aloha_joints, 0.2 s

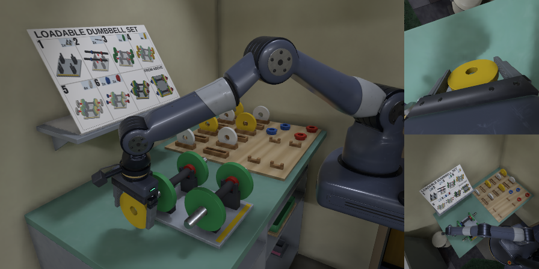R joints -49 72 38 -10 63 -37, 518 479 76, 21 0 -98, 98 -1 21, 101. Torso joints 550. Base. Camera 29 863 517, 53 -76 -37, -83 -56 -3
[-0.859, 1.255, 0.663, -0.174, 1.103, -0.638, 0.92, 0.550, 0.000, 0.000, 0.000]

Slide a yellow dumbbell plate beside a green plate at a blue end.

[-0.858, 1.249, 0.667, -0.175, 1.106, -0.639, 0.84, 0.551, 0.000, 0.000, 0.000]
